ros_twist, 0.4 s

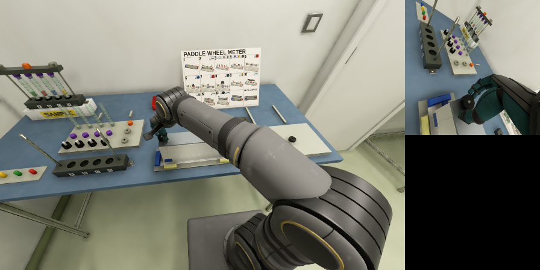R 390 249 139, -1 0 -100, 84 54 -1, 36, tips 13 15 105, 20 64 105, 6 63 105. Base. Head -7 47. Camera 18 149 530, 68 -8 -73, -12 -99 0

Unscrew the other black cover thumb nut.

twist: {linear: {x: 0.001, y: 0.001, z: 0.000}, angular: {x: 0.00, y: 0.01, z: -2.01}}
gripper: {position: 0.037}
thumb: {thumb_x: 0.000, thumb_y: 0.000, thumb_z: 0.000}
index: {index_x: 0.000, index_y: 0.000, index_z: 0.000}
middle: {middle_x: 0.000, middle_y: 0.000, middle_z: 0.000}
cmd_vel: {linear: {x: 0.000, y: 0.000}, angular: {z: 0.000}}
head: {pan: 0.00, tilt: 0.00}
